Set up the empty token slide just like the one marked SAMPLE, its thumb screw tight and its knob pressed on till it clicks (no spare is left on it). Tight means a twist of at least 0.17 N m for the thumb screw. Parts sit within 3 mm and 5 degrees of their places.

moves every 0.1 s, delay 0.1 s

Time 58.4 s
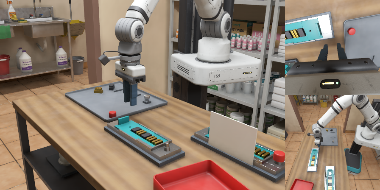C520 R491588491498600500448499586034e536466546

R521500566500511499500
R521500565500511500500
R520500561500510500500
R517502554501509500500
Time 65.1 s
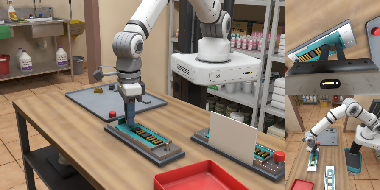C520 R490595462499600500492499600022e533487528

R499499501500561500500
R499499501500562500500
R500499501500562500500
R500499501500562500500
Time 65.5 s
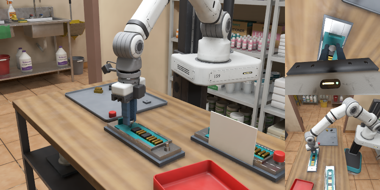C520 R490595462500600501570499571022e533487528

R500498501500561500500
R500498501500562500500
R501498501500562500500
R501498501500562500500
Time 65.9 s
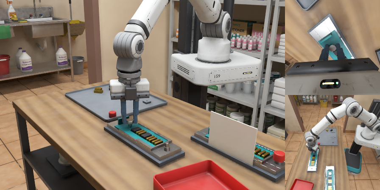C520 R490595462500600501600500494022e533486528

R501498501500562500500
R501498500500562500500
R501499500500562500500
R501499500500562500500
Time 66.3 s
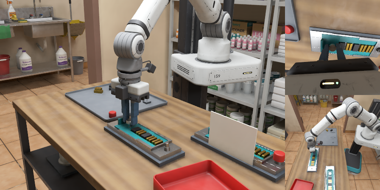C520 R489595462501600500561500421022e533487528

R501499500500562500500
R501499500500561500500
R501499499499561500500
R501499499499562500500
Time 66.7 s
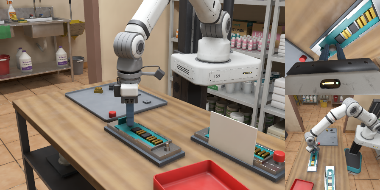C520 R489595462500600499481499402022e533487528

R500499499500562500500
R500499499500562500500
R500499499500562500500
R500499499500562500500
